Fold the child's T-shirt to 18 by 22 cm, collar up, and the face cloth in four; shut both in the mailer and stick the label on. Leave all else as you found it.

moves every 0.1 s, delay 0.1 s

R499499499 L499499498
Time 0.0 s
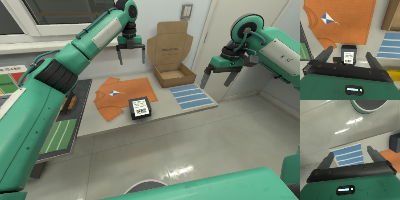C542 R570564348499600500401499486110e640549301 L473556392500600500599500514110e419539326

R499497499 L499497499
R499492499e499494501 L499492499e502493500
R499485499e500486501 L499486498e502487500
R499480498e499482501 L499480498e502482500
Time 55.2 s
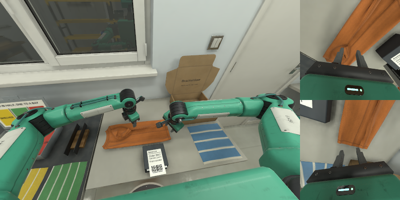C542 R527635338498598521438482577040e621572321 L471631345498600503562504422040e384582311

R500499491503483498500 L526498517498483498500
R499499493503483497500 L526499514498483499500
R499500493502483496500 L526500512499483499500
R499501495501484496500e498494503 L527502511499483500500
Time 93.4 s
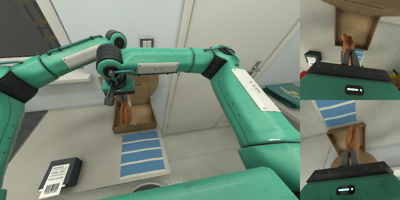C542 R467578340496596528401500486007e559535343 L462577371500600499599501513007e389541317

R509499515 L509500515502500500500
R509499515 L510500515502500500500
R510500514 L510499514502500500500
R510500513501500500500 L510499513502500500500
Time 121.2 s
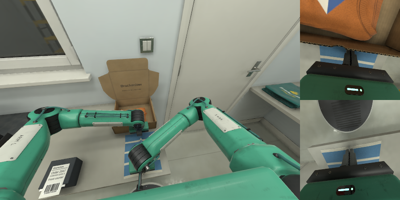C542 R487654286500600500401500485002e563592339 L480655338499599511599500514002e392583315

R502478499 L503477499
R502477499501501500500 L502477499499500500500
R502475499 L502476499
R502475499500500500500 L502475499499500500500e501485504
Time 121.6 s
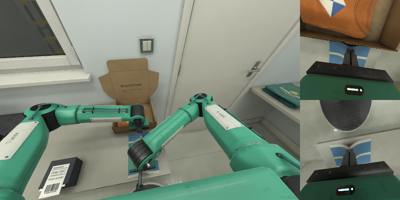C542 R488645286500600501401500486002e563587340 L481645338499599510599500514002e392578316

R502475499 L503475499
R502476499 L503475499499500500500
R502478499 L502477499
R502480499 L502480499499499501500
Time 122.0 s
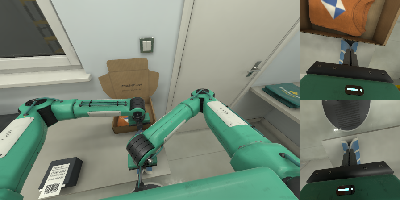C542 R489634286500600500401500486002e562581342 L482634338499600509599500514002e392572318

R502482499 L502482499
R502486499 L501485499499500500500
R501492499 L501492499
L500497499
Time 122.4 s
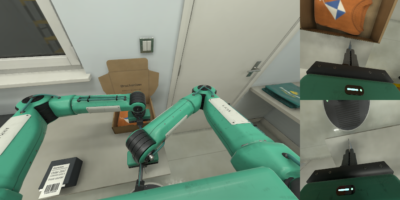C542 R489627286500600500401500486002e562577343 L482627338499600508599500515002e392569319

hold
hold
R500499499500500501500
hold
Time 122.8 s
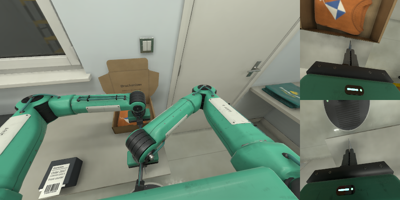C542 R489627286500600500401500486002e562576343 L482627338499600508599500515002e392569319

hold
hold
hold
hold
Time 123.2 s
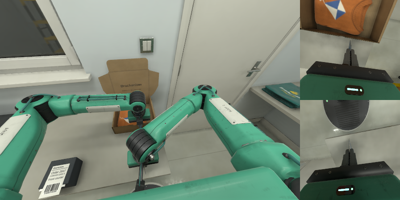C542 R489627286499600500401499486002e562576343 L482627338499600508599500515002e392569319

hold
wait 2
R500502499 L500502499501500500500
R500505498 L500504499502500500500
R500506498 L500505499502500500500
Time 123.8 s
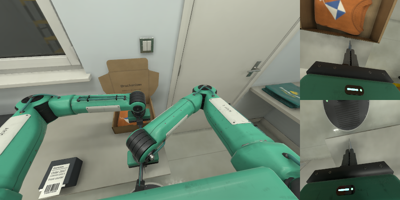C542 R489628286499600500401499486002e562577343 L482628338499600508599500515002e392569319

R499506498 L500506498502500500500
R498506498 L499506498502500500500
R497506497 L498506498502500500500
R496506497500500499500 L497506497503500499500
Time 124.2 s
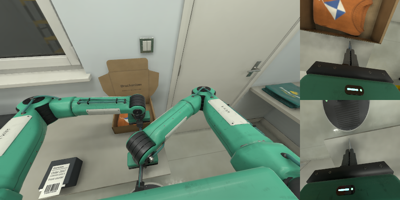C542 R489630286499600500401499486002e562578343 L482631338499599511599500515002e392570318

R494506497500500497500 L495506497503500498500
R491505496501500496500 L491505496503500497500
R488505495501500496500 L488505496503500496500e480502489
R486506496501500495500 L486505496503500495500
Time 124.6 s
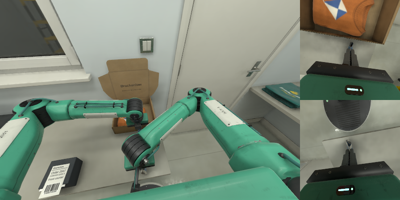C542 R486633285503600501401503486002e556580343 L480633337501599515599496515002e388572316

R486506496501500495500 L486505496502500495500
R486507496501500495500 L486507496502500495500
R487508497501500494500 L486508497502500494500
R487509497501500494500 L486509497501500494500
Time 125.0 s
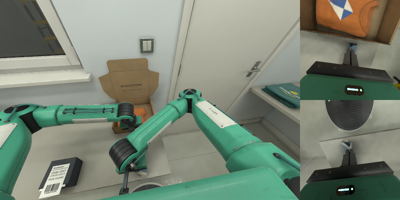C542 R480636283511599502402511486002e546581342 L474636336509598519598489515002e379574310

R486509497501500494500 L486509497501500494500
R487510497501500494500 L487509497501500494500
R487510497501500494500e477495496 L487510497501500494500
R487510498501500495500e474486496 L488510498501500494500
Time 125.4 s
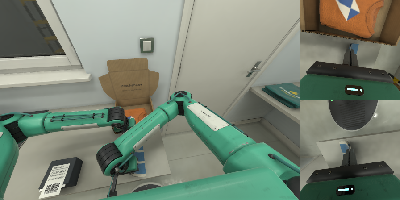C542 R474641282520598503403520486002e535583339 L467641335517596520597479514002e369578301

R488510498501500494500e476490495 L488511497501500493500
R489511497501500494500 L488511497501500493500
R489511497501500494500 L489511497501500493500
R490511498501500493500 L490510498502500493500
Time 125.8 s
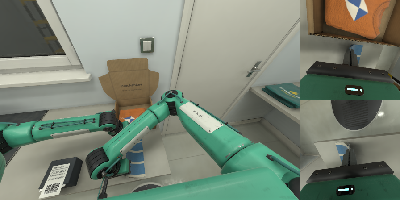C542 R468646282529596504405530486002e525580337 L462646334527594521594470514002e361581292

R491511498501500493500 L491511498502500493500
R491510498502500494500 L492510498501500494500
R492509498502499495500 L492509498501500494500e490500485
R493508498501500495500 L493507498501499494500
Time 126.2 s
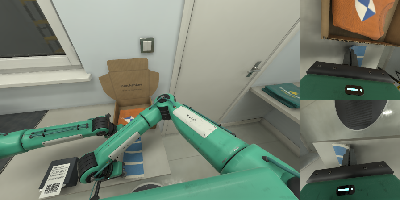C542 R464651281539592506409539487002e516582333 L457651333536590523591460513002e355583284

R494506498501500495500 L494506498501499495500
R495505498501500496500 L494506498501500496500
R495505499501500497500 L495505498500500496500
R496504499500500497500 L496504499500500497500
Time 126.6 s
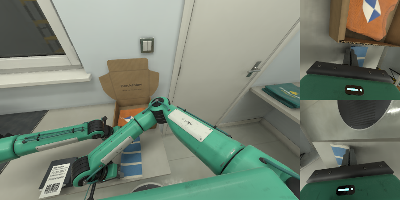C542 R461654281546589507412546487002e510584329 L454654333543587525588453513002e352583278

R497503499500500497500 L498502499501500497500
hold
L500500499
hold
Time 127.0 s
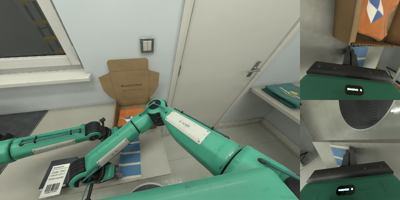C542 R459655280549587507414550487002e508584327 L453655333546585525585450513002e350583275

L501499499
hold
hold
R500499499500500501514 L500498499499501502514
L500497498499501503500
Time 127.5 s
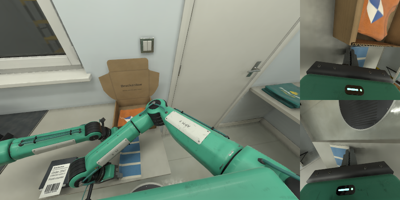C542 R459655280549587507414549487002e507584327 L452655333546585525586450513002e350583275

R499498499500500502500 L499497498499500503500
R497498498500500503500 L497498498499500503500
R495498498500500504500 L496498499500500504500
R493498498500500504504 L494498499500500504504
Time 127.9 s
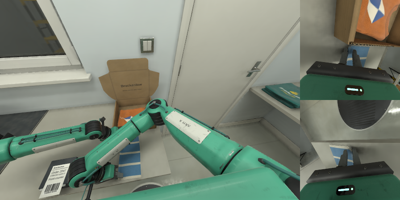C542 R458655280546588507413547487016e508584327 L451655332543587523588454513016e350582276

R492497498499500504500 L493498498499500504500
R492497498499500504500 L491497498499500504500
R493497499500500505500 L493497498500500505500
R495496499500500505505 L495496498500500505505
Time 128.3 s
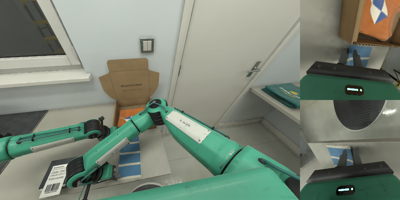C542 R454654280541591506410541487020e508584327 L448654332537590523590459513020e350581276

R498494499499500504500 L498494497499500503500
R500491499 L500491497499500502500
R500488499500500502500 L501488496500500503500
R500485499500500502505 L501484494500500503505
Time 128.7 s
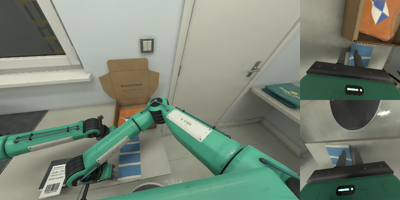C542 R453652279536593505408536487025e509583329 L446652331533592522592464514025e349579276

R501482499500500503500 L502481493500500502500
R501479499500500503503 L502479492499500502503e498488502
R502476499 L502477492499500503500
R502477499499500502500 L503477492
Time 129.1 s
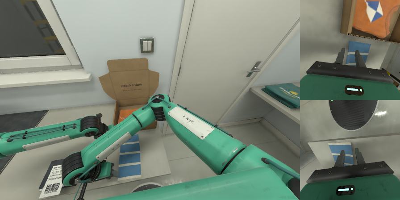C542 R453644279532595505406533486033e510579330 L446644329529593522593467514033e349576277

R501485499 L503485494
L502494498500500501500
hold
hold
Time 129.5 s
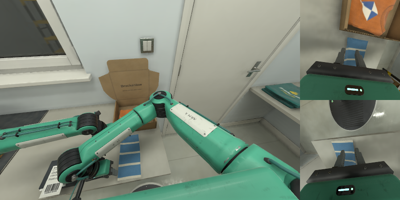C542 R453638279530595504406531486033e511576332 L447638327527594521594469514033e349573278

hold
L501499499
hold
R502499499
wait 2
